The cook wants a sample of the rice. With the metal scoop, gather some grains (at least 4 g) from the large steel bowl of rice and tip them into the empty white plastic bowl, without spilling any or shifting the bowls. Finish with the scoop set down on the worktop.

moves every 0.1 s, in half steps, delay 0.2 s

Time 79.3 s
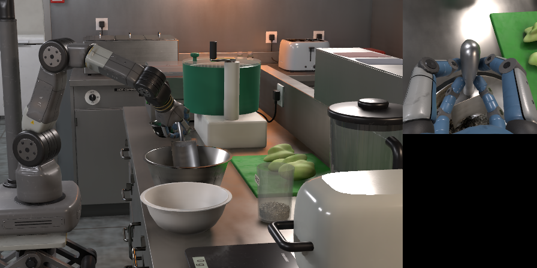C513 R485610725533571562573522436022t500479622i521500622m500515622r482500622e403553708

R501528473473500496500m496481489r519501490
R502524470476500497500t499515492i482501491m496481488r519501489
R503516469479500497500t499515492i482501491m496481488r519501489
R503508472481500496500i482501492m496481489r520501490
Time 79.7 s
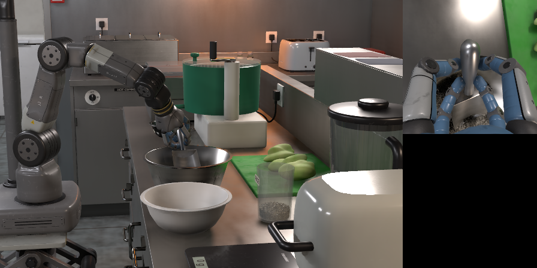C513 R486617720535582546574506433023t500479622i521500622m500515622r482500622e402553710

R501500483478500496500t499515493i483501492m496481489r520501490
R498490494473500496500t499515493i483501492m496481489r520501490
R497484502471500496500t499515493i483501492m496481489r520501489
R497482509471500496500t499515493i483501492m495481489r520501489
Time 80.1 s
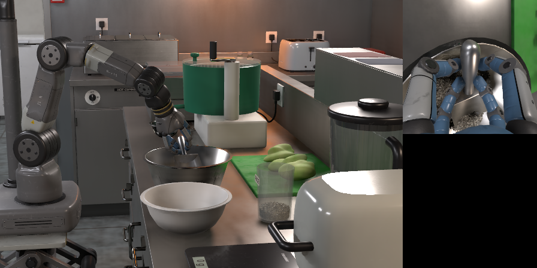C513 R487619715537587532574493433022t500479622i521500622m500515622r482500622e401552710

R495478518471500496500i483501492m495481489r520501489
R495474525471500496500i483501492m495481489r520501489
R494474531469500494500i483501492m495481489r520501489
R493476533469500494500i483501492m495481489r520501489
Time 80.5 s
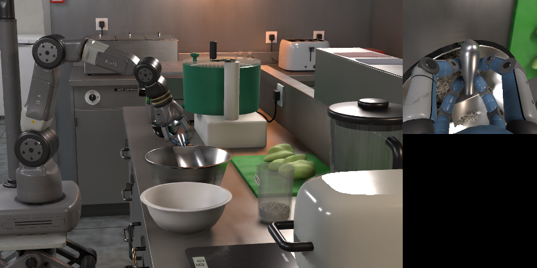C513 R486615717540591512573476437022t500479622i521500622m500515622r482500622e396551714

R493476536472500494500i483501492m495481489r520501489
R492478539472500494500i483501492m495481489r520501489
R493482533475500495500i483501492m495481489r520501489
R495486525482500498500t499515492i483501492m495481489r520501489
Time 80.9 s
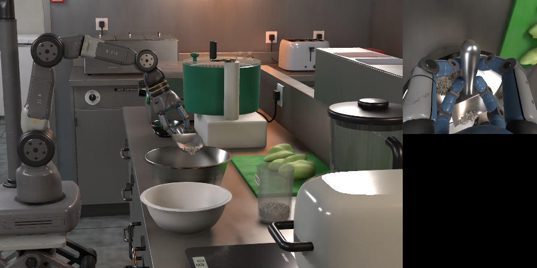C513 R485610725544589491572459444022t500479622i521500622m500515622r482500622e393551717

R497492514489500498500t499515492i483501492m495481489r520501488
Rt499515492i483501492m495481489r520501488
Rt499515492i483501492m495481488r520501488
Rt499515493i483501492m495481489r519501489
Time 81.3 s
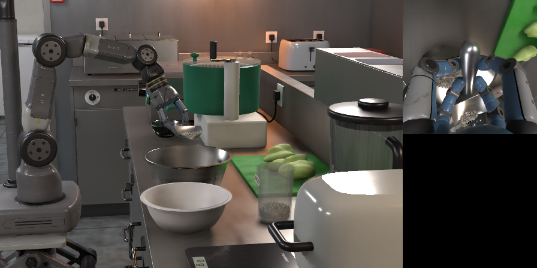C513 R484608730546587481571451449022t500479622i521500622m500515622r482500622e394551719

Rt499515493i483501492m495481489r519501489
Rt499515493i483501492m495481489r519501489
Rt499515493i484501493m495481489r520501489
Rt499515493i484501493m495481489r519501489
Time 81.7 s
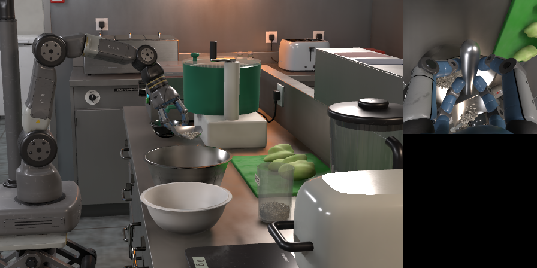C513 R484608730546587481571451449022t500479622i521500622m500515622r482500622e394551719

Rt499515492i484501492m495481488r519501489
Rt499515492i484501492m495481489r519501489
Rt499515493i484501493m495481489r520501489
Rt499515493i484501493m494481489r520501489
Rt499515493i484501493m494481489r520501489
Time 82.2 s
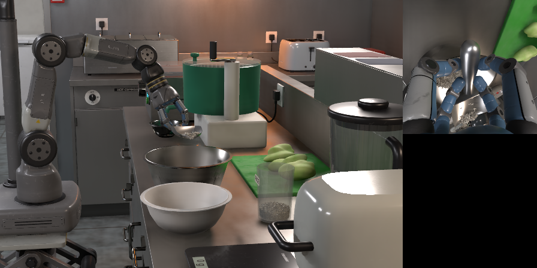C513 R484608729546587481571451449022t500479622i521500622m500515622r482500622e394551719

Rt499515493i484501493m494481489r520501489
Rt499515493i484501493m494481489r519501489
Rt499515493i484501493m494481489r519501489
Rt499515493i484502493m494481489r520501489
Rt499515493i484502493m494481489r520501489
Rt499515493i484502493m494481489r520501489
R498496497t499515493i484502493m494481489r520501489
R503496486500502500500t499515493i484502493m494481489r520502489
R507498474499506498500t499515493i484502493m494481489r520502489
R512498461499512498500t499515493i484502493m494481489r520502489
R517496450497514499500t499515493i484502493m494481489r520502489
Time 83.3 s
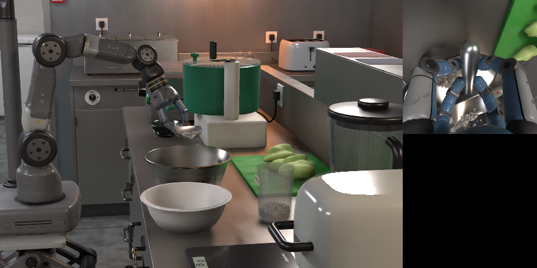C513 R485608728546587481570451448022t500479622i521500622m500515622r482500622e394551718

R522496440497516499500t499515492i484502493m494481489r520502489
R522498432499520498500t499515493i484502493m494481489r520502489
R523496430498520497500t499515492i485502493m494481489r520502489
R523496430498518497500t499515493i485502493m494481489r520502489
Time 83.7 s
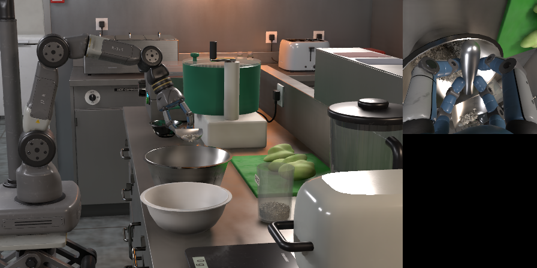C513 R489608718544586475565450442022t500479622i521500622m500515622r482500622e397551718

R521496431501518497500t499515493i485502493m494481489r520502489
R520496429503518498500t499515493i485502493m494481489r520502489
R519494427506518498500t499515492i485502493m494481489r520502489
R519494427508516497500t499515492i485502493m494481489r520502489
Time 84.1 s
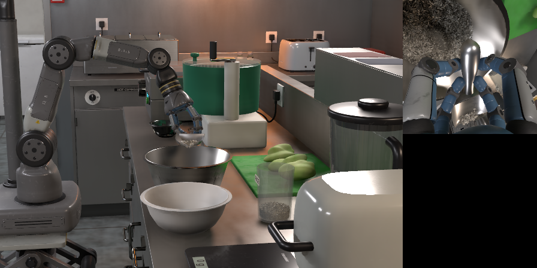C513 R494608703541586469555450433022t500479622i521500622m500515622r482500622e402553716

R519494427508516497500t499515492i485502493m494481489r519502489
R516494427508516497500t499515492i485502493m494481489r520502488
R517494428509516496500t499515492i485502493m493481489r520502488
R515494430511514495500t499515492i485502493m493481489r520502488
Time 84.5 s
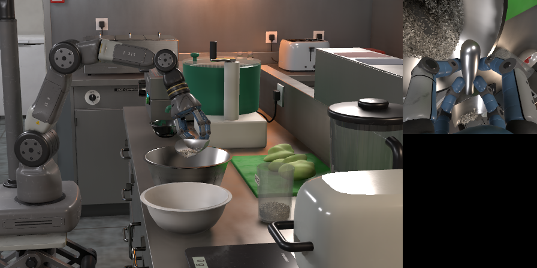C513 R499607687538587469545453424022t500479622i521500622m500515622r482500622e409555712

R513494436513514494500t499515493i485502493m493481489r519502489
R510492443516512494500t499515492i485502493m493482489r520502488
R507490452519510492500t499515493i485502493m493481489r520502489
R503490462524510489500t499515493i485502493m493481489r520502489
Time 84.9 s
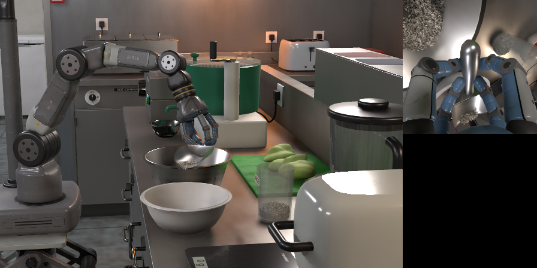C513 R503607672538589473534460415022t500479622i521500622m500515622r482500622e415559705

R499490469527508487500t499515493i485502494m493481489r520502489
R497488473528506488500t499515493i485502494m493481489r520502489
R495488474530506487500t499515493i485502494m493481489r520502489
R497488473532506486500t499515493i485502493m493481489r519502489
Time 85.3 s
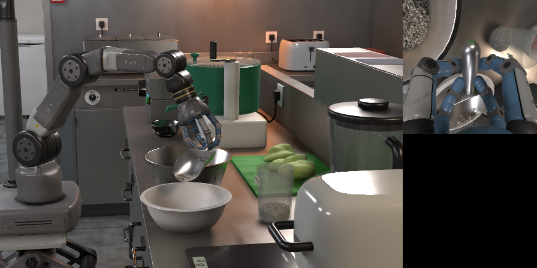C513 R504605663543589487526474407022t500479622i521500622m500515622r482500622e418562699

R494486473530506484500t499515493i485502493m493481489r520502489
R491486472530506484500t499515492i485502493m493481489r520502488
R489484469530506484500t499515492i485502493m493481488r520502488
R489484466530508484500t499515493i485502494m493481489r520502489
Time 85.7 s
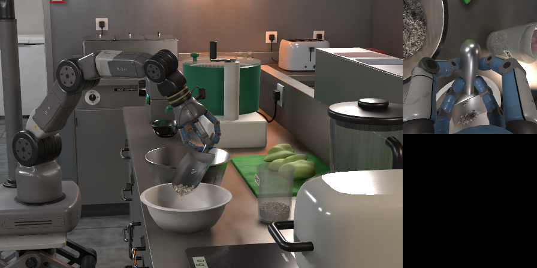C513 R504603658551586506520495402022t500479622i521500622m500515622r482500622e418564691

R487482466529508483500t499515493i485502493m493481489r520502489
R485482467529506483500t499515492i485502493m493481489r520502488
R484482465529506483500t499515492i485502493m493481489r520502488
R483484463529506483500t499515493i485502493m493481489r520502489
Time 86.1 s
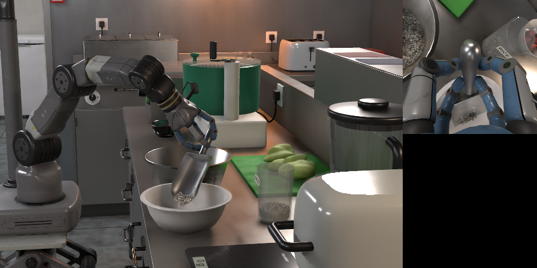C513 R502600651562575522515516403022t500479622i521500622m500515622r482500622e417567684

R480486463529506483500t499514492i485502493m493481489r520502488
R480486463528506481500t499514492i485502493m493481489r520502488
R476486461528508481500t499514492i485503493m493481489r520502488
R475486459528508481500t499514493i485503493m493482489r519502489
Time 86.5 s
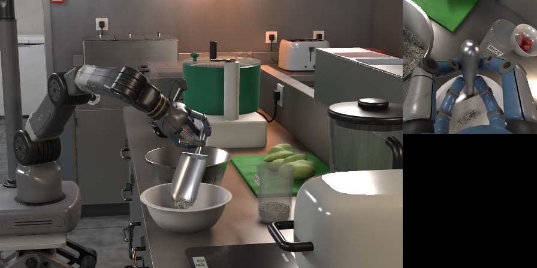C513 R499596644572560535514536408022t500479622i521500622m500515622r482500622e415572676

R473488460528508481500t499514493i485503493m493482489r519502489
R474490462528508481500t499514493i485503493m493482489r519502489
R473490463527506479500t499514493i485503493m493481489r520502488
R473492463525506481500t499514493i485503493m493481489r520502488
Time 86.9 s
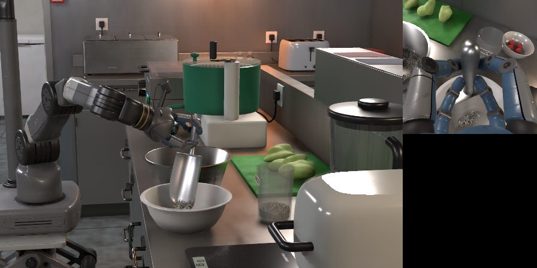C513 R494593635582540542516554417022t500479622i521500622m500515622r482500622e411577669

R471494464525506481500t499514493i485503493m493481489r520502488
R471498467525506481500t499514493i485503493m493482489r520503489
R471500467524506482500t499514493i485503493m493482490r519503489
R472500468521504481500t499514494i485503494m493482490r520503489
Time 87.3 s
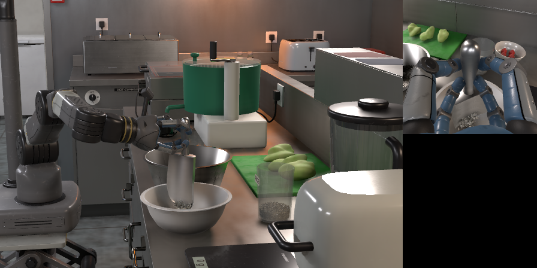C513 R489591626588518544521567429022t500479622i521500622m500515622r483500622e408582663

R474500472519504482500t499514493i485503493m493481489r520503488
R476500475519504485500t499514493i485503493m493481489r520503488
R481500482516504487500t499514493i485503493m493482490r520503489
R486500486512502489500t499514493i485503493m493482490r519503489
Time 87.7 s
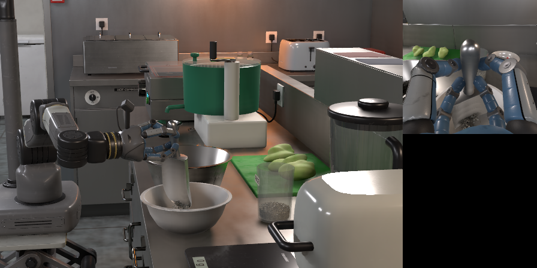C513 R483591619591499542529575440023t500479622i521500622m500515622r483500622e405586658

R491498494t499514493i485503493m493482490r519503489
R496498498t499514493i485503493m493482490r520503489
Rt499514493i485503493m493482489r520503488
Rt499514493i485503493m493482489r520503488
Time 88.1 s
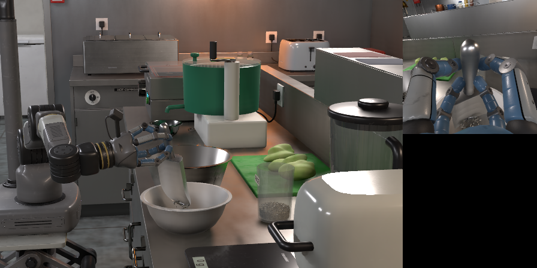C513 R480591615591489540533578447023t500479622i521500622m500515622r483500622e404589656

Rt499514493i485503493m493482490r520503489
Rt499514493i485503493m493482490r519503489
R499496503t499514493i485503493m493482490r519503489
R499496506t499514493i485503493m493482490r519503489
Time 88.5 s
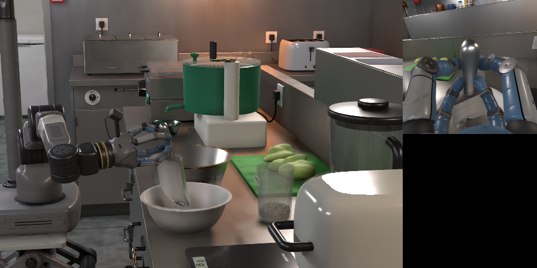C513 R480591615591489540533578446023t500479622i521500622m500515622r483500622e404590656

R499496506t499514493i485503493m493482490r520503489
Rt499514494i485503493m493482490r520503489
Rt499514493i485503493m493482490r520503489
Rt499514493i485503493m493482490r519503489
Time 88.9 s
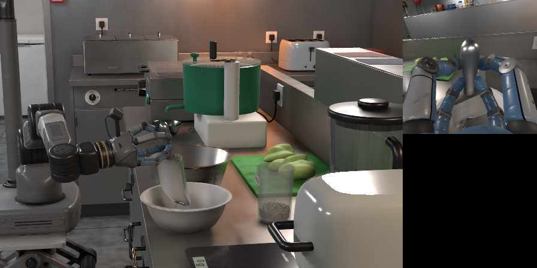C513 R480591616591489540533578446023t500479622i521500622m500515622r483500622e404589657

R501496504498500501500t499514493i485503493m493482490r520503489
R508494512494500506500t499514493i485503493m493482490r520503489
R516492520488500511500t499514493i485503493m493482490r520503489
R523488530481498515500t499514493i485503493m493482490r520503489
R527486537476496518500t499514493i485503493m493482490r520503489
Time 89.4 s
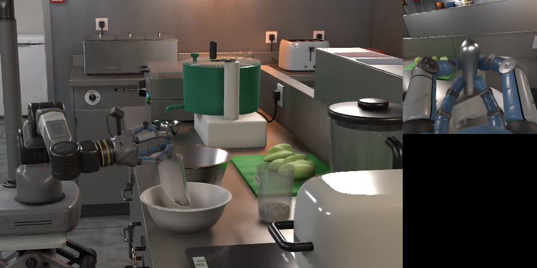C513 R481591617591491540531577445023t500479622i521500622m500515622r483500622e404587657

R529484540473496521500t499514493i485503493m493482490r520503489
R532486541473496521500t499514493i485503493m493482490r520503489
R533488543471496522500t499514493i485503493m493481489r520503489
R532492544471498522500t499514493i485503493m493481489r520503489
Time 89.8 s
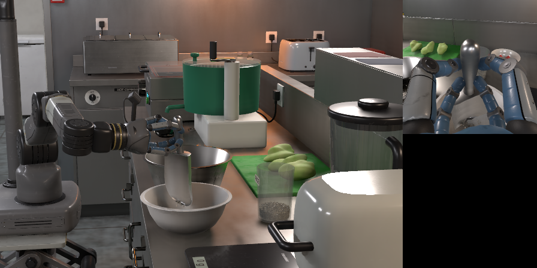C513 R487589624590511542523570433023t500479622i521500622m500515622r483500622e406581662

R530496545472498523500t499514493i485503493m493482490r519503489
R530500545471496524500t499514493i485503493m493482490r519503489
R530502545470496523500t499514493i485503492m493482489r519503489
R529504543471496522500t499514493i485503493m493481489r520503489
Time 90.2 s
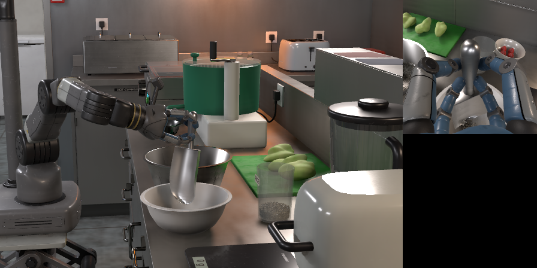C513 R494589634586534539514557419023t500479622i521500622m500515622r483500622e410574670

R526506543471496522500t499514493i485503493m493481489r519503489
R525506541470496520500t499514493i485503493m493481489r519503489
R523510542468496521500t499514493i485503493m493482489r519503489
R521512539470498523500t499514493i485504493m493482489r519503489
